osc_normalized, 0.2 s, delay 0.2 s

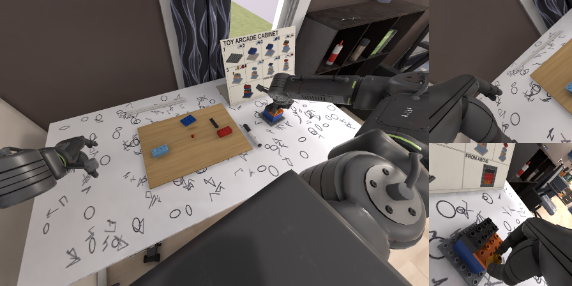R 405 -564 788, 0 1 -100, 20 -98 -1, 4, tips 13 27 104, 13 50 105, 6 38 53, -9 35 47, -18 35 43. L 478 121 904, 17 -3 -99, -97 17 -17, 81, tips 12 8 104, 20 -86 105, 5 -87 105, -9 -34 55, -18 -33 50. Base. Head -33 55. Camera 113 -41 1286, 48 -32 -82, -55 -84 0

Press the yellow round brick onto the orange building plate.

[0.006, -0.007, -0.006, 0.000, 0.000, 0.000, 1.00, 0.000, 0.000, 0.000, 0.000, 0.000, 0.000, 0.000, 0.000, 0.000, 0.000, 0.000, 0.000, 0.000, 0.000, 0.000, 0.000, 0.000, 0.000, 0.000, 0.000, 0.000, -1.00, 0.000, 0.000, 0.000, 0.000, 0.000, 0.000, 0.000, 0.000, 0.000, 0.000, 0.000, 0.000, 0.000, 0.000, 0.000, 0.000, 0.000, 0.000, 0.000, 0.000]
